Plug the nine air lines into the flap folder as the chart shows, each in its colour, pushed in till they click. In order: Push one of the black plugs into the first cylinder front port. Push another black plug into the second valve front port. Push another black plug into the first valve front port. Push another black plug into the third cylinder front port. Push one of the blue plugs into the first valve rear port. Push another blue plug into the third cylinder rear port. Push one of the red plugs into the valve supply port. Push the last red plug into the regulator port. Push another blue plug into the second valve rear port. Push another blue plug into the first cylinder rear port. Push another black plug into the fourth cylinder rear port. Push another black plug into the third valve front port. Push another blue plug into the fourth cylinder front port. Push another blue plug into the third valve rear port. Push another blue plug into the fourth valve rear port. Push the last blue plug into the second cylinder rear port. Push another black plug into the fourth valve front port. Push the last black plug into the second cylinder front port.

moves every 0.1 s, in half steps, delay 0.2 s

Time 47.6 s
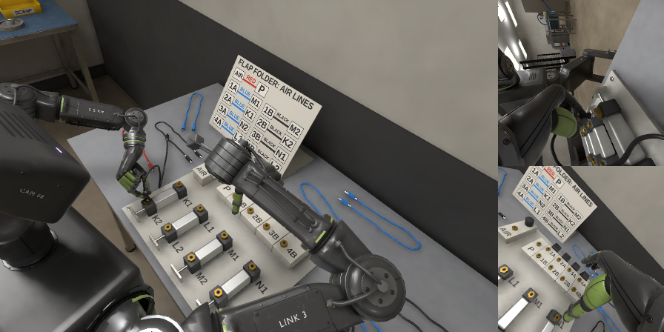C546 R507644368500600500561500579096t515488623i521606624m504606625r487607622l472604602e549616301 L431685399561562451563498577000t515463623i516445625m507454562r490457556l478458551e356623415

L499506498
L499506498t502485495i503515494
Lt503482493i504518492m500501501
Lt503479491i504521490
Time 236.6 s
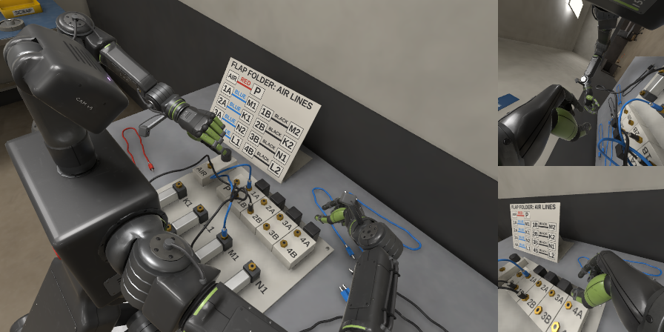C546 R556666374444573540558500581014t515527624i515567625m506544574r490540566l478539560e535631267 L486643404571568481459561568013t515473624i515433625m506457574r490460566l479461560e384597466

L482514544481476515500
L480518543479478517500
L477524540480478520500e458536493
L474526538480480520500e453546489
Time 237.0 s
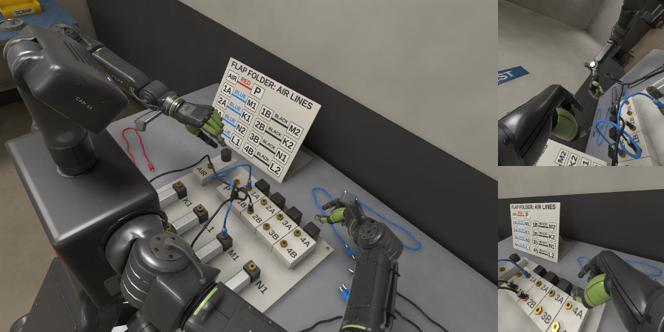C546 R556666374444573540558500581014t515527624i515567625m506544574r490540566l478539560e535631267 L483646414565574483441564549013t515473624i515433625m506457574r490460566l479461560e374604465

L468530536480482520500
L463534535479482521500
L460536532479482521500
L457536530479484521500
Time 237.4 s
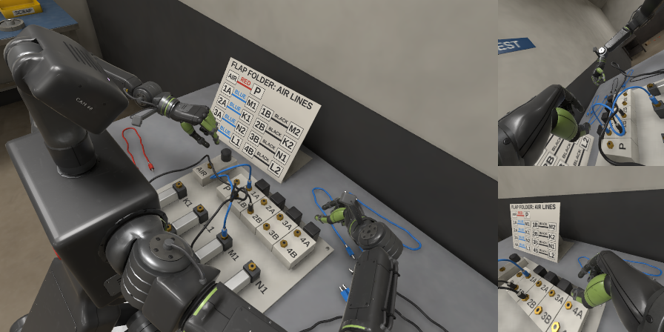C546 R556666374444573540558500581014t515527624i515567625m506544574r490540566l478539560e535631267 L477653422556580479425560529013t515473624i515433625m506457574r490460566l479461560e363613463

L454538528479484521500
L453540525477484523500
L450542522476486522500
L446542522477486520500
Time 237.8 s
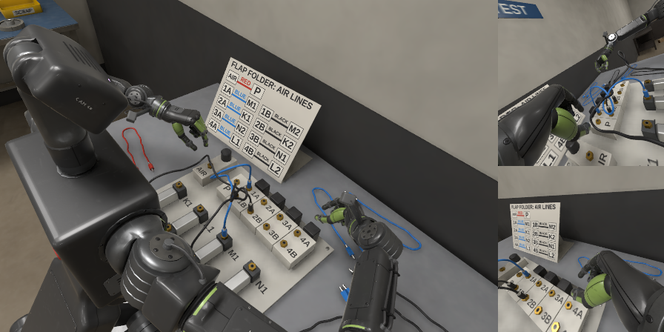C546 R556666374444573540558500581014t515527624i515567625m506544574r490540566l478539560e535631267 L467662428546584472414550509013t515473624i515433625m506457574r490460566l479461560e353620457

L441540521474486521500e455510463
L440540519474486521500
L437540520475484519500e462502461
L436542521475484519500
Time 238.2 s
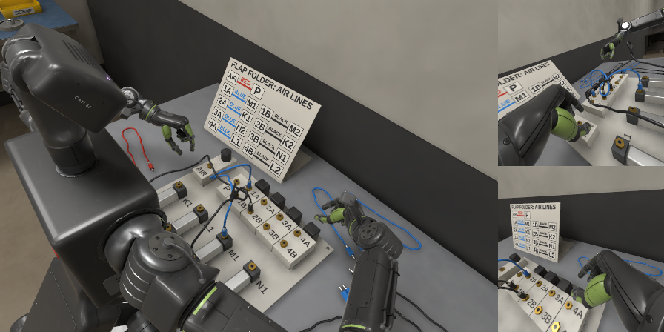C546 R556666374444573540558500581014t515527624i515567625m506544574r490540566l478539560e535630267 L455671433536584460407536490013t515473624i515433625m506457574r490460566l479461560e343624449

L432540523475484519500e465496461
L431540525477482517500
L427540530478478516500
L423538535479476514500e472486461
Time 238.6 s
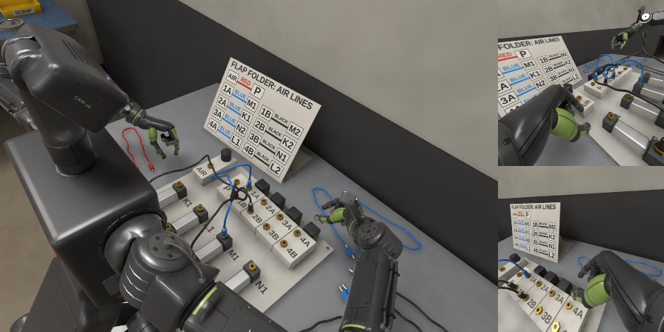C546 R556666374444573540558500581014t515527624i515567625m506544574r490540566l478539560e535630267 L441680437531580448406519473013t515473624i515433625m506457574r490460566l479461560e335624440

L420538542482476517500
L426538544486476515500
L455540529493484510500
L486544509
